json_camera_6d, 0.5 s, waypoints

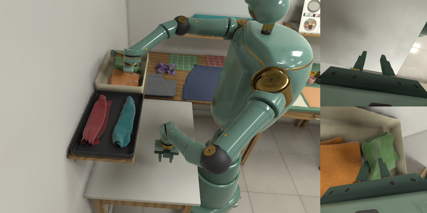R -184 -218 1200, -28 9 95, 7 -99 11, 29. L 26 258 1071, -5 73 68, 100 8 -1, 41. Base. Camera 1028, 5 -73 -68
{"right": {"position": [-0.184, -0.218, 1.200], "rotation": [-0.956, -0.099, -0.276, 0.071, -0.991, 0.109], "gripper": 0.029}, "left": {"position": [0.026, 0.258, 1.071], "rotation": [0.057, -0.678, 0.733, 0.997, 0.077, -0.006], "gripper": 0.041}, "base": [0.000, 0.000, 0.000]}

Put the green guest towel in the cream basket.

{"right": {"position": [-0.184, -0.218, 1.196], "rotation": [-0.956, -0.099, -0.276, 0.071, -0.991, 0.111], "gripper": 0.029}, "left": {"position": [0.026, 0.258, 1.071], "rotation": [0.057, -0.678, 0.733, 0.997, 0.077, -0.006], "gripper": 0.041}, "base": [0.000, 0.000, 0.000]}
